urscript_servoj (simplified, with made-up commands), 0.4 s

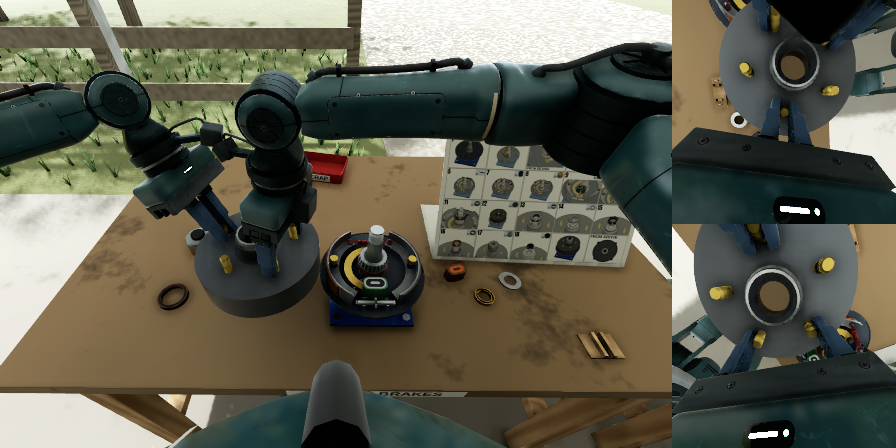R joints 99 4 -95 90 98 -81 13, 411 80 1001, 2 8 -100, 95 -31 0, 79. L joints 91 54 -89 101 113 -79 -62, 442 176 1003, -13 -41 -90, -95 30 1, 12. Torso joints 405. Base. Head 0 44. Camera 113 1 1336, 72 0 -70, 0 -100 0
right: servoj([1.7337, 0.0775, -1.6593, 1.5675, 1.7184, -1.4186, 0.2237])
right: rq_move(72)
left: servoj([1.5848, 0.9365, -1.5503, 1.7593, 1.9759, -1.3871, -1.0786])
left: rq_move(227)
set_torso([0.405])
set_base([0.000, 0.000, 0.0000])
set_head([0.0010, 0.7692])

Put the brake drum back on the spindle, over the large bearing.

right: servoj([1.8326, 0.3302, -1.5918, 1.6939, 1.8155, -1.5142, 0.1012])
right: rq_move(99)
left: servoj([1.6895, 0.7048, -1.5022, 1.6501, 2.0186, -1.4355, -0.9136])
left: rq_move(254)
set_torso([0.407])
set_base([0.000, 0.000, 0.0001])
